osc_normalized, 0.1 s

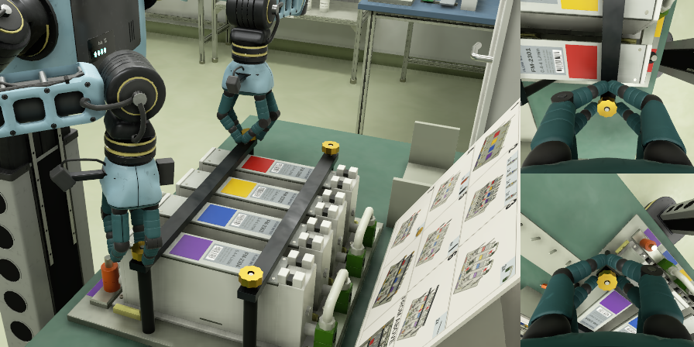R 339 -338 155, -6 -6 -100, -69 73 -1, 0, tips 19 -6 128, 19 5 127, -19 20 131, -19 -20 132. L 353 36 156, 1 -8 -100, -100 -4 0, 0, tips 19 7 128, 19 -5 127, -19 -20 132, -19 19 132. Base. Camera 710 -896 636, -29 82 -49, 94 35 3

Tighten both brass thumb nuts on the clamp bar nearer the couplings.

[-0.004, 0.022, -0.001, 0.003, 0.007, -0.328, 1.00, 0.000, 0.000, 0.000, 0.000, 0.000, 0.000, 0.000, 0.000, 0.000, 0.000, 0.000, 0.000, -0.020, 0.011, -0.001, -0.003, 0.002, -0.329, 1.00, 0.000, 0.000, 0.000, 0.000, 0.000, 0.000, 0.000, 0.000, 0.000, 0.000, 0.000, 0.000, 0.000, 0.000, 0.000]
